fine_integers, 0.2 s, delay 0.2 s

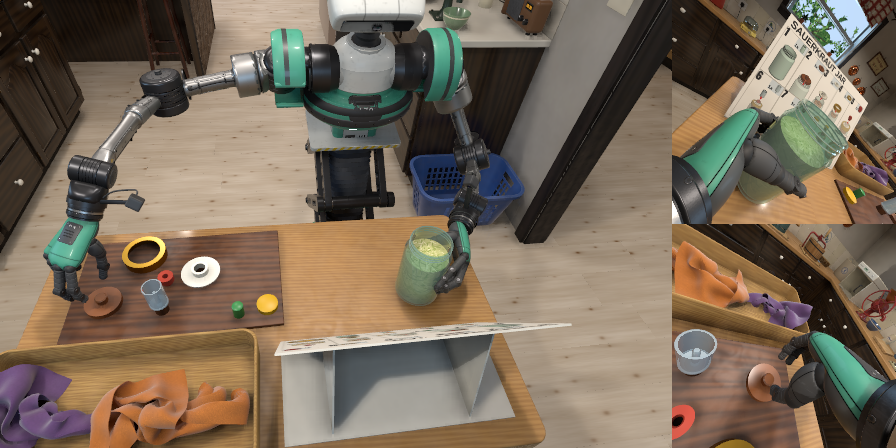R 550 -627 84, 9 -3 -100, 88 -47 9, 42, tips 15 21 124, 24 78 126, 6 78 125, -10 40 66, -21 39 59. L 584 50 89, 29 -94 -20, -96 -29 -1, 96, tips 15 11 123, 21 -104 125, 4 -99 126, -12 -99 122, -28 -94 107. Base. Camera 1069 -250 760, -67 14 -73, 15 99 5
55035,-62689,8384,26322,15815,982,4249,1509,2054,12431,2375,7825,12553,625,7781,12527,-1006,3978,6608,-2145,3882,5923,58364,5014,8939,15911,-11901,13052,9600,1487,1113,12333,2060,-10406,12477,385,-9920,12570,-1220,-9875,12198,-2793,-9422,10739,0,0,0

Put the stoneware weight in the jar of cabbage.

54993,-62715,8275,26258,15876,795,3034,1513,2676,12335,2379,6832,12457,623,6923,12429,-1006,4078,6508,-2120,3873,5919,58361,4920,8925,15918,-11881,13011,8230,1493,-606,12763,2060,-9507,12777,378,-9019,12572,-1231,-9683,12232,-2793,-9406,10765,4,19,-2
